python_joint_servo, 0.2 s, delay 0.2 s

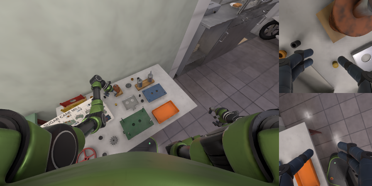R joints 69 -8 133 45 -101 109, 286 -521 266, 15 -21 -97, -96 -27 -9, 52, tips 0 -35 145, 12 34 146, -12 34 146. L joints 15 20 70 38 -104 74, 565 282 90, 0 0 -100, -11 -99 0, 52, tips 0 35 145, 12 -34 146, -12 -34 146. Torso joints 685. Base. Head 0 60. Camera 100 -1 934, 50 0 -87, 0 -100 0
right.servo_j([1.211, -0.133, 2.313, 0.780, -1.756, 1.904])
right.gripper.move(0.052)
right.move_thumb(0.000, -0.035, 0.145)
right.move_index(0.012, 0.034, 0.146)
right.move_middle(-0.012, 0.034, 0.146)
left.servo_j([0.264, 0.357, 1.222, 0.667, -1.816, 1.286])
left.gripper.move(0.052)
left.move_thumb(0.000, 0.035, 0.145)
left.move_index(0.012, -0.034, 0.146)
left.move_middle(-0.012, -0.034, 0.146)
torso.move(0.685)
base.move(0.000, 0.000, 0.000)
head.move(-0.001, 1.046)

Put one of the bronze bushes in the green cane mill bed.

right.move_index(0.012, 0.035, 0.146)
right.move_middle(-0.012, 0.035, 0.146)
left.servo_j([0.451, 0.496, 0.957, 0.573, -1.862, 0.987])
left.gripper.move(0.053)
left.move_thumb(0.000, 0.036, 0.145)
head.move(0.000, 1.046)
